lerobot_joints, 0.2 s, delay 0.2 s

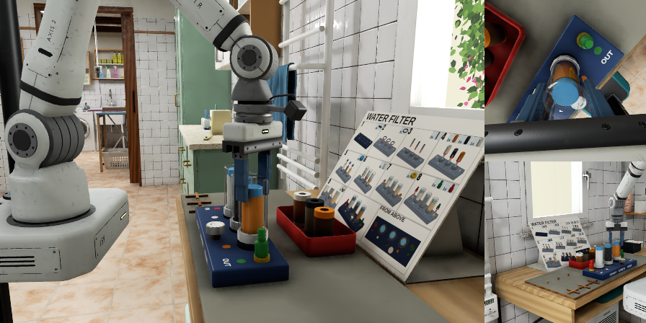R joints 17 15 120 0 45 -155, 468 -128 142, -1 0 -100, -67 -75 1, 51. Torso joints 455. Base. Camera 422 -761 309, 4 98 -18, 100 -4 0
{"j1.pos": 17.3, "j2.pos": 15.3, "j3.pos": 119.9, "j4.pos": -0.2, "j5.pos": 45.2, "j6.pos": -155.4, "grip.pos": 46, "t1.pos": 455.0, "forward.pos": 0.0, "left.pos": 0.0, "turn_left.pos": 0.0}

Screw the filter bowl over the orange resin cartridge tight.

{"j1.pos": 17.5, "j2.pos": 15.3, "j3.pos": 120.0, "j4.pos": 0.1, "j5.pos": 45.1, "j6.pos": -114.4, "grip.pos": 38, "t1.pos": 455.0, "forward.pos": 0.0, "left.pos": 0.0, "turn_left.pos": 0.0}
